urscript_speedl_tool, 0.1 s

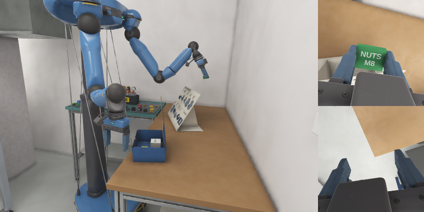R -167 364 736, -3 100 4, 91 4 -40, 80. L 342 126 1388, 47 88 -7, -16 0 -99, 49. Base. Camera 507, 1 25 97, 100 -3 0

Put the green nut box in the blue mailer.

speedl(in_tool([0.000, 0.000, 0.000, 0.00, 0.00, 0.00]), a=5) # right
rq_move(37) # right
speedl(in_tool([0.000, 0.000, 0.000, 0.00, 0.00, 0.00]), a=5) # left
rq_move(134) # left
set_base([-0.081, -0.199, 0.19])
